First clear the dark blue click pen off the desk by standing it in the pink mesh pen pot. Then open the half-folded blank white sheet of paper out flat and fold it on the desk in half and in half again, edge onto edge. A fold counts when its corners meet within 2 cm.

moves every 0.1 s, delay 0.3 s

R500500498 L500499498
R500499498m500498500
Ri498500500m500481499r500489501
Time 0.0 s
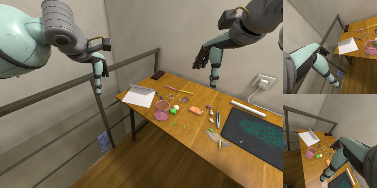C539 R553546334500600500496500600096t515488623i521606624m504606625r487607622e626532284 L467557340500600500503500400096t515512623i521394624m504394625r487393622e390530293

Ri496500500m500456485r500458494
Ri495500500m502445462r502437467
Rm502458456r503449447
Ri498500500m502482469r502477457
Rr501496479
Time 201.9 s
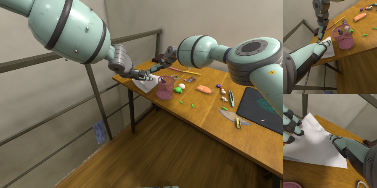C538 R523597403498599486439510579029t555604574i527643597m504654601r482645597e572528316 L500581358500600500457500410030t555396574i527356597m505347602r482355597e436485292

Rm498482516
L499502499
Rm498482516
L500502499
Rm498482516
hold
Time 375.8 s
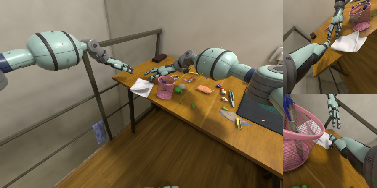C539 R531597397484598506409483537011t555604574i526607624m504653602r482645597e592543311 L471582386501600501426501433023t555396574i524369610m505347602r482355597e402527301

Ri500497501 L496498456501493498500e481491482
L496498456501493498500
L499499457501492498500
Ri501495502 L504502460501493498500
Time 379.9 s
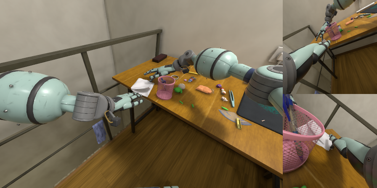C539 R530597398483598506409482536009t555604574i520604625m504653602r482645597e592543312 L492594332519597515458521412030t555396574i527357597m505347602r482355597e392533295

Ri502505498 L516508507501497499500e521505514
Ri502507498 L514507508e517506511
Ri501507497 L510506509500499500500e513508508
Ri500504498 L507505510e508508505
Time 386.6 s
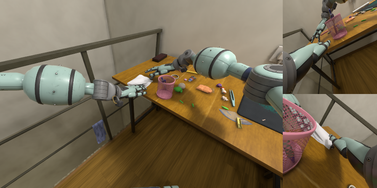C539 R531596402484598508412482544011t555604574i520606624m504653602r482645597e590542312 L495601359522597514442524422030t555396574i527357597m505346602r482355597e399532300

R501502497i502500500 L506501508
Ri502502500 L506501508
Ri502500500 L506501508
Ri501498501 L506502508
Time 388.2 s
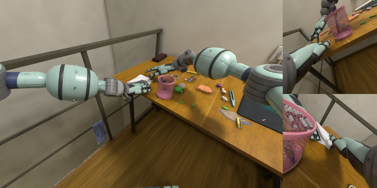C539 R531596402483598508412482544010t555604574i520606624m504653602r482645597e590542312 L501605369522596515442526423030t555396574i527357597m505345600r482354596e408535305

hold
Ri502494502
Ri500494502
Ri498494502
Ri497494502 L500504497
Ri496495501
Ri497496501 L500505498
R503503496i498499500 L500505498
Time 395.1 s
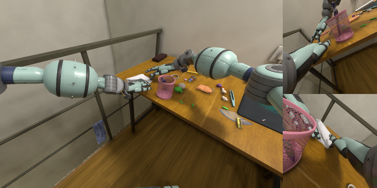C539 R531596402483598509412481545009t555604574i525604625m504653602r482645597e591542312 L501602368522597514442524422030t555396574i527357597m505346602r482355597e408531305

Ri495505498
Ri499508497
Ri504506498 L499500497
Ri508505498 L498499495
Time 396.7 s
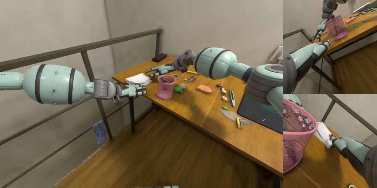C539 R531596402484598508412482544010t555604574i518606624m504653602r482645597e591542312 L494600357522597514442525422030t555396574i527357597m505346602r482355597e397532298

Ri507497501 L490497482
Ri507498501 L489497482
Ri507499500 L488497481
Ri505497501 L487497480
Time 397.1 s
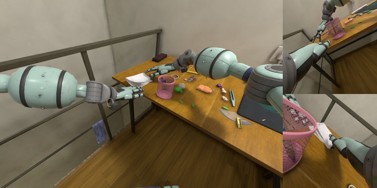C539 R531596402484598508412481544010t555604574i519604625m504653602r482645597e591542312 L489599351522597514442525422030t555396574i527357597m505346602r482355597e391531294

Ri501494502 L486496480
Ri496495502 L484495481
Ri493495502 L486496484
Ri493495501 L490497488
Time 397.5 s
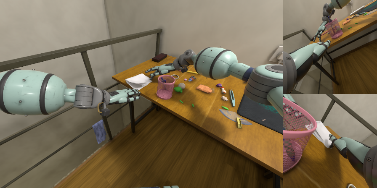C539 R531596402484598508412482545011t555604574i526606624m504653602r482645597e591542312 L484598343522597514442525422030t555396574i527357597m505346602r482355597e384531288

Ri493495501
Ri494494501
Ri497494502
Ri502494502 L500500499
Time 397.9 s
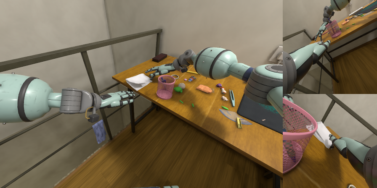C539 R531596402484598508412482544010t555604574i520605624m504653602r482645597e591542312 L479596338522597514442525422030t555396574i527357597m505346602r482355597e380531283

Ri507494502
Ri507495502
Ri507494502
Ri506494502 Lt503502501i500502502m500501501
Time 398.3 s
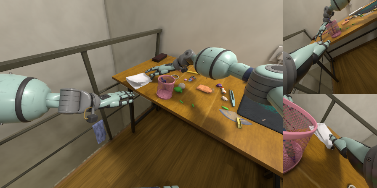C539 R531596402483598509412481544009t555604574i518604625m504653602r482645597e591542312 L479596338522597514442524422030t555396574i527357597m505346602r482355597e380531283

Lt519519511i498509510m500507506r500502502
Ri501495502 Lt522547530i496521519m499517515r502511510
Ri496497501 Lt500575544i495529522m499532520r503517515
Ri493499500 Lt457590540i496528517m500537516r504527519
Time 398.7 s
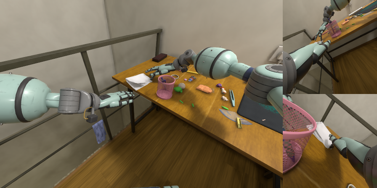C539 R531596402483598509412481545009t555604574i525603625m504653602r482645597e591542312 L479596338522597514442524422031t561400577i526359600m505349604r482356598e380531283

Ri493503499 Lt445572522i498518509m500527509r503522513
Ri493505498 Lt456538506m500514503r502516508
Ri495506497 Lt481520497m500506501r501511504
Ri499504498 Lr501507502
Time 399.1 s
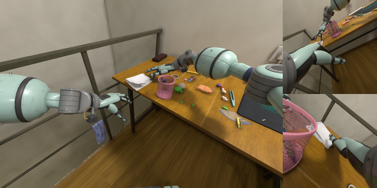C539 R531596402483598508412481544010t555604574i520604625m504653602r482645597e591542312 L479596338522597514442524422089t539493626i521391623m504388624r486382618e380531283

Ri504501500 Lt494501500i500504502m500502500
Ri507498501 L500499501502500499500t495494501i500509502m500504500r500505500
Ri507495502 L499497504504499498500t496489501i500512501m500508500r500508500
Ri507491503 L499495509508499496500t499489500i500509500m500510500r500510500
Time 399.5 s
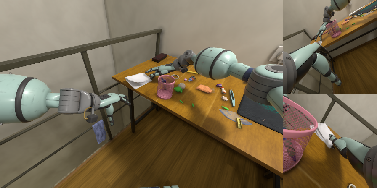C539 R531596402484598508412482544012t555604574i517609623m504653602r482645597e591542312 L479596338522597514442524422096t519511623i521394624m504394625r488393622e380531283

Ri506494502 L499493515512499494500t499496500m500511500r500511500
Ri503494502 L498492519514498492500t500497500i500499499m500505500r500505500e495525497
Ri498495502 L497491521515498492500t500498500i500502500m500505500r500505500
Ri493495502 L498491522516498492500t500495500i500501500m500499500
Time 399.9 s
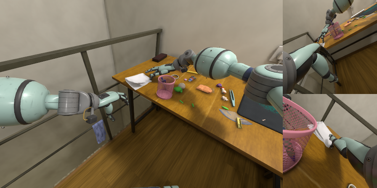C539 R531596402484598508412482544011t555604574i525606624m504653602r482645597e591542312 L479594342527593524445536425078t515499625i521408626m504404625r488404622e378537282

Ri493495502 L498491522517498492500t500501500i500499500m500501500r499500500
Ri493494501 L498492521517498491500t500499500i500499500r500501500
Ri494495501 L499492520516498491500t500494500i500504500m500503500
Ri496498500 L501494518516499490500t500487500i500508500m500504500
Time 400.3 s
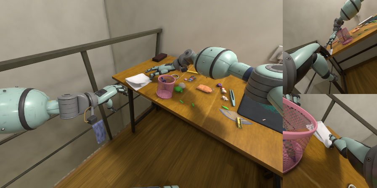C539 R531596402484598508412482544010t555604574i521605624m504653602r482645597e591542312 L478590353536582545452558434074t515496625i521408626m504407625r487408622e375548279

Ri500501500 L503496515516500490500t500501500i500500499m500501500
Ri504505499 L504498512515500490500i500498500e514549495
Ri507506498 L504498512515500489500e519552493
Ri508505498 L505499511515500489500e524557491
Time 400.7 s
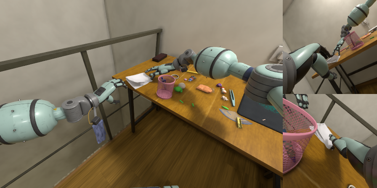C539 R531595402483598508412481544009t555604574i517603625m504653602r482645597e591542312 L479586361545564562462577448063t515489625i521413625m504410625r488409622e377565276

Ri508505498 L505499510514500489500e532564487
Ri506505498 L504499508511500491500e534558488
Ri502505498 L502499506508499494500
Ri496503499 L502499502505499497500
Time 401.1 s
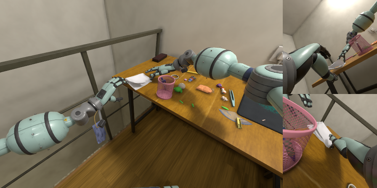C539 R531596402484598508412482544011t555604574i524607624m504653602r482645597e591542312 L481585366554543573475590466072t515496625i521409626m504409625r488409622e384586271

Ri492497501
Ri492491503 L501498499
Ri492489504
Ri495489503
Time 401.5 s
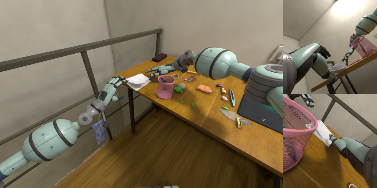C539 R531597401484598508412482544013t555604574i523612622m504653602r482645597e590542312 L481585368555534576480594472072t515496625i521410626m504409625r488409622e390597267

Ri499490503
Ri504491503
Ri507499501
Ri507505499 L502496499
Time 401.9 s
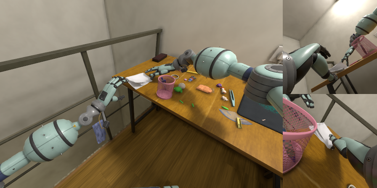C539 R531596402484598508412482544009t555604574i516602625m504653602r482645597e590542312 L481585369555534576480594472072t515496625i521410626m504409625r488409622e391597268

Ri507505498
Ri507505498
Ri505505498
Ri501506498
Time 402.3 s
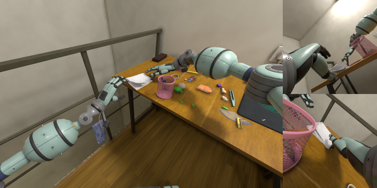C539 R531596402484598509412482544010t555604574i523606624m504653602r482645597e591542312 L481585369555534576480594473072t515496625i521410626m504409625r488409622e390596268

Ri496506498
Ri493501499
Ri492494502
Ri493490503
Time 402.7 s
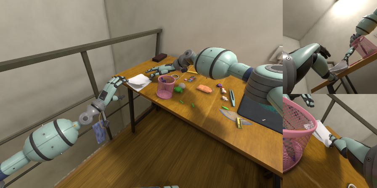C539 R531597402484598508412482544013t555604574i525611622m504653602r482645597e591542312 L481585369555534576480594473072t515496625i521410626m504409625r488409622e390596268

Ri495490503
Ri499488504
Ri504491503
Ri507491503
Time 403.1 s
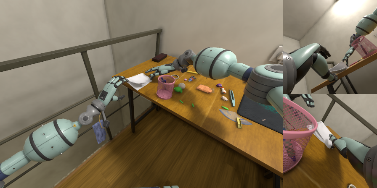C539 R531596402484598508412482544011t555604574i516606624m504653602r482645597e590542312 L481585369555534576480594473072t515496625i521410626m504409625r488409622e391596268

Ri507496502 L501498499t500498500i500502500m500503500r500503500
Ri507503499 L501498500t500494500i500506500m500507500r500507500
Ri507505498 L501498503501501501500t500491500i500509500m500510500r500510500
Ri504505498 L501498505502502501500t500489500i500511500m500511500r500511500
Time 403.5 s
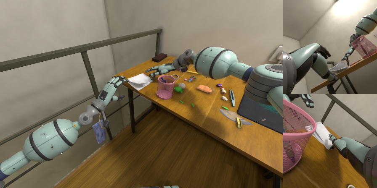C539 R531595402483598509412481544008t555604574i521600626m504653602r482645597e591542312 L481585369555534576480594472072t515496625i521410626m504410625r488410622e391596268

Ri500506498 L501499506503503502500t500490500i500511500m500511500r500511500
Ri495506498 L501500507503502502500t500490500i500511500m500510500r500507500
Ri493506497 L501500507502502502500t500492500i500505500m500505500r500505500e502490515
Ri493504498 L502500507502502502500t500497500i500504500m500504500r500504500e501487517
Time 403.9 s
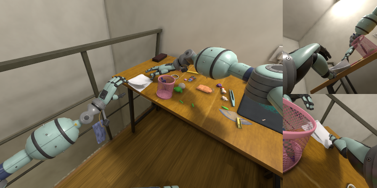C539 R532596402483598509412481545009t555604574i525604625m504653602r482645597e591542312 L481585371557533576478594475048t515485625i521422626m504423625r488423622e392596269

Ri493501499 L501499507503502502500t500501500m500501500e500483518
Ri496500500 L500499507503503502500t500496499i500505499m500503499e500482518
Ri501495502 L500499507502503502500t500498500i500501500m500501500e501483518
Ri507491504 L501500507502502502500t500498500e503484518
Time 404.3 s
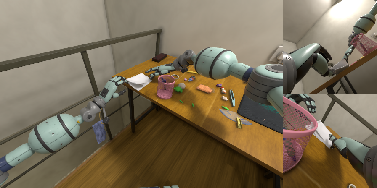C539 R531596402484598508412482544013t555604574i517610622m504653602r482645597e591542312 L482585375558532575474594480035t515479625i521429626m504429625r488429622e391592274

Ri507490504 L502500507503502502500m500499500
Ri507490504 L503500507502502502500
Ri506490503 L504500507501502501500
L506499508e510490518
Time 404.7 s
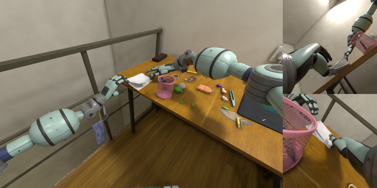C539 R531596402484598508412482544011t555604574i521606624m504653602r482645597e590542312 L482586378560531574471594484032t515477625i521430626m504430625r488429622e391586279

Ri501494502 L508499509e512491518
Ri496496501 L509499510
Ri493497501 L509500510
Ri493499500 L510500509
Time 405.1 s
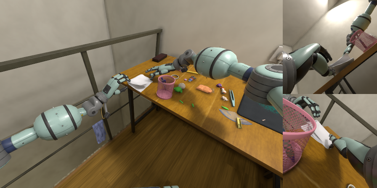C539 R531596402483598509412481545009t555604574i526603625m504653602r482645597e591542312 L484586382561530573470594486032t515477625i521430626m504429625r488429622e393583284

Ri493503498 L509501509e515494516
Ri494505497 L509500509e514491517
Ri497506497 L507499508e513492515
Ri502497502 L506499505
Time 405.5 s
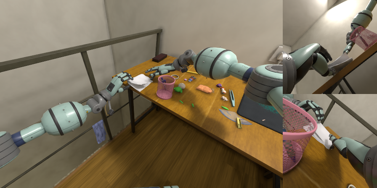C539 R531596402484598508412482544010t555604574i519605624m504653602r482645597e591542312 L488586387561530573470594486032t515477625i521430626m504429625r488429622e397582288

Ri507495503
L501499499
Ri507494502
Ri506493503
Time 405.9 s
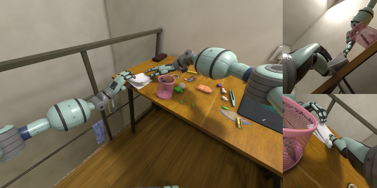C539 R531596402484598508412482544012t555604574i518608623m504653602r482645597e591542312 L490586390561530573470594486032t515477625i521430626m504429625r488429622e399580291

hold
Ri501494502
Ri497495502
Ri493495501
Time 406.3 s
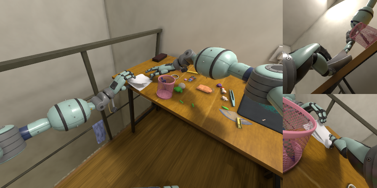C539 R531596402484598508412482545010t555604574i525606624m504653602r482645597e591542312 L490586390561530573470594486032t515477625i521430626m504429625r488429622e399580291

Ri493495501 L500500498
Ri493497500
Ri494501499
Ri498506498
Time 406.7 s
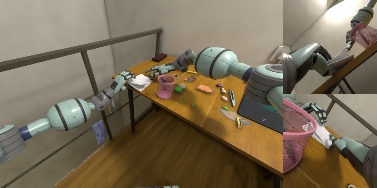C539 R531596402483598508412481544009t555604574i520602625m504653602r482645597e591542312 L490586390561530573470594486032t515477625i521430626m504429625r488429622e399580291

Ri502506498
Ri507506498
Ri508504499
Ri508501500
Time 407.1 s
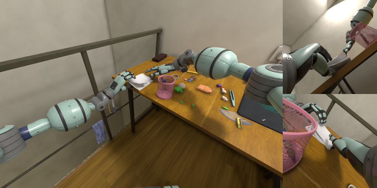C539 R531596402484598508412482544011t555604574i517606624m504653602r482645597e591542312 L490586390561530573470594486032t515477625i521430626m504429625r488429622e399580291

Ri506494502
Ri502494502
Ri497495502
Ri492495502 Lt500499500i500501500
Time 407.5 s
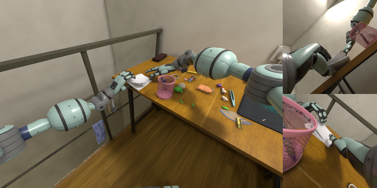C539 R531596402484598508412482544013t555604574i526610623m504653602r482645597e590542312 L490586389561530573470594486032t515477625i521430626m504429625r488429622e399580291

Lt500495500i500505500m500503501r500504500
Ri493494502 Lt500494500i500506500m500504501r500505500
Ri494493502 Lt500495500i500506500m500505500r500505500
Ri496493502 Lt500495500i500506500m500506500r500505500
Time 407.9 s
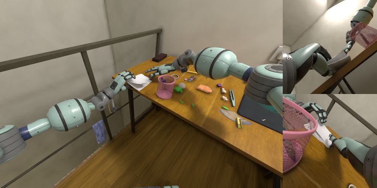C539 R531596402484598508412482544011t555604574i521607624m504653602r482645597e590542312 L490586390561530573470594486030t515476625i521431626m504430625r488430622e399580291

Ri500494502 Lt500495500i500506500m500506500r500505500
Ri506495502 Lt500495500i500506500m500505500r500505500
Ri507496502 Lt500495500i500507500m500506500r500505500
Ri507497501 Lt500495500i500507500m500506500r500505500
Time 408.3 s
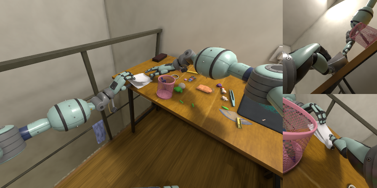C539 R531596402484598508412482544010t555604574i516605624m504653602r482645597e591542312 L490586390561530573470594486016t515469625i521439626m504437626r488437622e399580291

Ri507499500 Lt500495500i500507500m500506500r500505500
Ri506501500 Lt500494500i500507499m500506500r500506500
Ri504504499 Lt500494499i500507498m500506499r500506500
Ri499506498 Lt500493499m500506499r500506500
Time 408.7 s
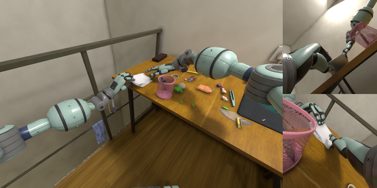C539 R531596402483598509412481545009t555604574i523603625m504653602r482645597e591542312 L490586390561530573470594486003t515464625i521447626m504444626r488443622e399580291

Ri495506497 Lt500496499i500503499m500506499r500506499
Ri493504498 Lt500492498i499505498m500502499r500505499
Ri493500499 Lt501487496i499508497m500502498
Ri494499500 Lt501482494i499510496m500503497
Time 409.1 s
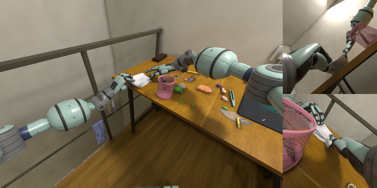C539 R532596402484598508412482545012t555604574i523608623m504653602r482645597e591542312 L490586389561530573470594486000t515464626i522449626m504449626r487449622e399580291

Ri497498501
Ri502497501 Lm500503498
Ri507494503 Li498509497
Ri507491504
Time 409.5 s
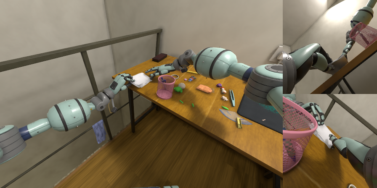C539 R531596401484598508412482544012t555604574i516609623m504653602r482645597e591542312 L490586390561530573470594486000t515464626i522450625m504450625r487451622e399580291

Ri507494503
Ri506493502
Ri504494502
Ri501494502
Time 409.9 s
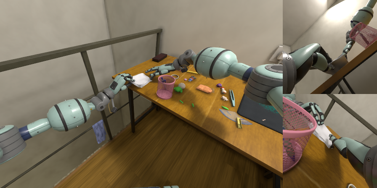C539 R531596402484598509412482545010t555604574i522606624m504653602r482645597e591542312 L490586389561530573470594486000t515463626i521449626m503449625r487452622e399580291

Ri497495502
Ri493495501
Ri493497501
Ri493499500
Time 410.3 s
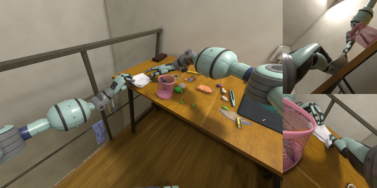C539 R531596402484598509412481545010t555604574i524604625m504653602r482645597e591542312 L490586389561530573470594486000t515463626i521449626m503449625r487451622e399580291

Ri495502499
Ri498502499
Ri503502500
Ri507500500
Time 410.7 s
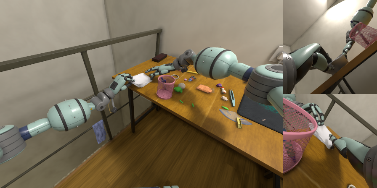C539 R531596402484598508412482544010t555604574i517606624m504653602r482645597e591542312 L490586390561531573470594486000t515463625i521449626m503449625r487452622e399580291

R500499497i507498501
R500498497i507496502
R500495497i506494502
R499493497i503494502
R499491497i499495502
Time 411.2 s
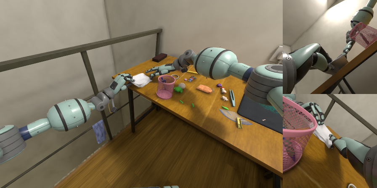C539 R531596402484598508412482544011t555604574i522608623m504653602r482645597e591542312 L490586389561530573470594486000t515463625i521449626m503449625r487452622e399580291

R500490498i495499501
R502488498500500499500i496502499
R503487499499500498500i497504499
R505485499499500497500
